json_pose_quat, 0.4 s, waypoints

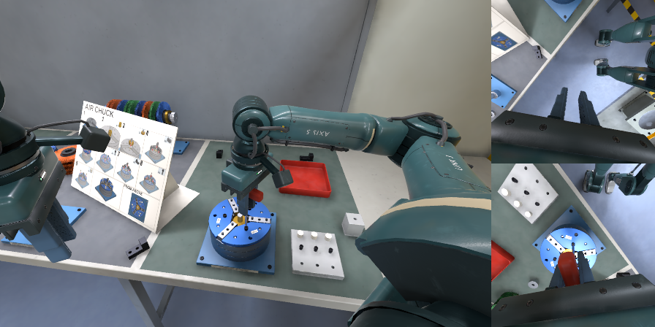R 381 -270 161, 4 1 -100, -28 96 -1, 17. L 399 30 260, 0 0 -100, -96 27 0, 22. Base. Head -37 34. Camera 100 -53 518, 66 -50 -57, -60 -80 0
{"right": {"position": [0.381, -0.270, 0.161], "rotation": [0.021, -0.144, 0.989, 0.000], "gripper": 0.017}, "left": {"position": [0.399, 0.030, 0.260], "rotation": [0.001, -0.605, 0.796, -0.001], "gripper": 0.022}, "base": [0.000, 0.000, 0.000], "head": [-0.648, 0.602]}

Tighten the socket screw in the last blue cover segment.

{"right": {"position": [0.381, -0.270, 0.150], "rotation": [0.022, -0.144, 0.989, 0.000], "gripper": 0.000}, "left": {"position": [0.399, 0.031, 0.259]}}
